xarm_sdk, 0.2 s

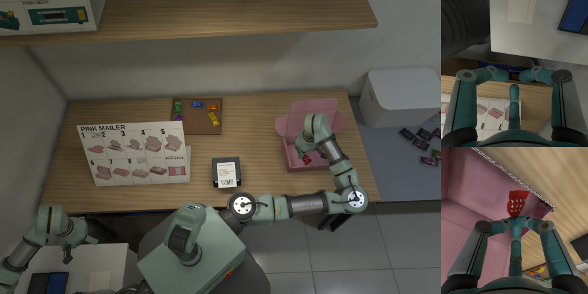R 100 -617 93, 7 -5 -100, 53 85 -1, 0, tips 0 -6 144, 8 6 145, -1 5 142. L 339 252 161, 0 0 -100, -1 100 0, 21, tips 0 18 132, 16 -10 133, -16 -9 133. Base. Camera -172 3 1192, 41 -29 -86, -64 -77 -4
right.set_servo_cartesian([99.8, -617.3, 92.8, -179.6, 4.9, 148.2])
right.set_gripper_position(0)
right.move_thumb(0.0, -5.7, 143.6)
right.move_index(8.5, 5.9, 145.3)
right.move_middle(-1.0, 4.9, 142.2)
left.set_servo_cartesian([339.3, 252.2, 160.5, 179.9, 0.0, -179.6])
left.set_gripper_position(124)
left.move_thumb(0.0, 17.9, 132.0)
left.move_index(16.2, -9.5, 132.7)
left.move_middle(-15.7, -9.4, 132.7)
base.move(0.0, 0.0, 0.0)

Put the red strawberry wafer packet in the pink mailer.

right.set_servo_cartesian([112.5, -628.1, 43.1, -179.6, 4.9, 147.6])
right.move_thumb(0.0, 3.2, 138.7)
right.move_index(-6.9, -3.7, 134.2)
right.move_middle(7.0, -3.8, 135.0)
left.set_servo_cartesian([339.7, 251.4, 160.7, 179.9, 0.1, -179.6])
left.set_gripper_position(123)
left.move_thumb(0.0, 17.4, 132.0)
left.move_index(16.3, -9.6, 132.8)
left.move_middle(-16.3, -9.2, 132.4)
